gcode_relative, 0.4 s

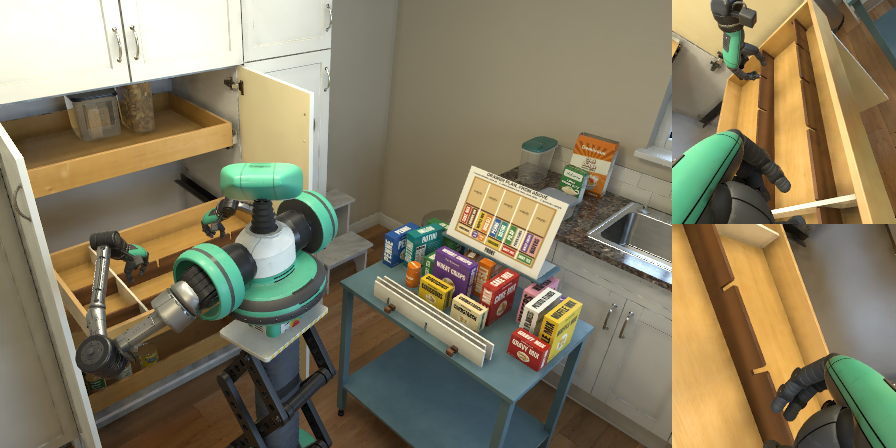R 470 -232 1064, 9 -33 -94, 97 26 0, 24, tips 15 27 124, 23 66 125, 6 66 125, -10 40 65, -21 39 60. L 391 170 1136, 21 4 -98, -17 99 0, 13, tips 15 -27 124, 15 -66 125, 7 -43 74, -10 -41 66, -21 -39 60. Base. Camera -895 940 2153, 50 -71 -50, -81 -59 4

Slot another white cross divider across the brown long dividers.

T2 G91 G1 X0.0 Y0.0 Z0.0 A0.0 B0.0 C0.0 S13.1
M100 (base) -36.3 14.4 -10.5
